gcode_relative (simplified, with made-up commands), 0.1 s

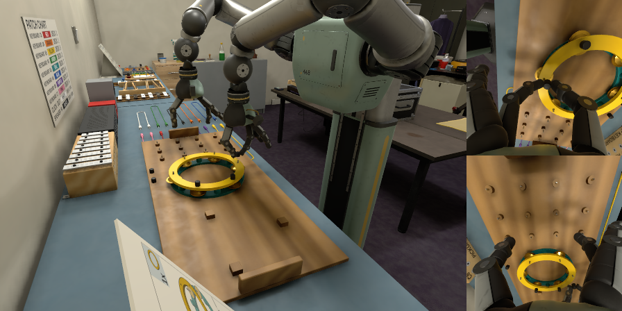R 506 -192 938, 0 0 -100, -100 9 0, 100, tips 0 -60 145, 23 100 131, 0 58 147, -23 103 129. L 435 38 906, -3 0 -100, 100 9 -3, 10, tips 0 20 145, 23 -90 138, 0 -8 146, -23 -96 135. Base. Camera 769 685 1239, -39 -81 -43, -90 44 0

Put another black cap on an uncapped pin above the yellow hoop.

T1 G91 G1 X0.0 Y-0.3 Z-0.1 A0.0 B0.0 C0.0 S100.6
T2 G91 G1 X-2.0 Y-2.5 Z-2.7 A0.0 B0.0 C0.0 S0.0
